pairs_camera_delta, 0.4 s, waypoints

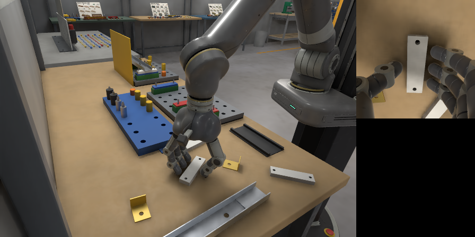R 42 126 597, -4 87 49, -88 -26 39, 42, tips 0 -34 175, 30 32 178, 0 31 178, -30 32 178. Base. Camera 1282, 3 -87 -48

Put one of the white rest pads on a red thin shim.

position x=-1 y=+3 z=+4 rotation rx=+0.5 ry=-0.2 rz=+0.5 grip=-29 thumb thumb_x=+0 thumb_y=+11 thumb_z=+0 index index_x=+0 index_y=-11 index_z=+0 middle middle_x=+0 middle_y=-11 middle_z=+0 ring ring_x=+0 ring_y=-11 ring_z=+0 | base forward=+0 left=+0 turn_left=+0.0
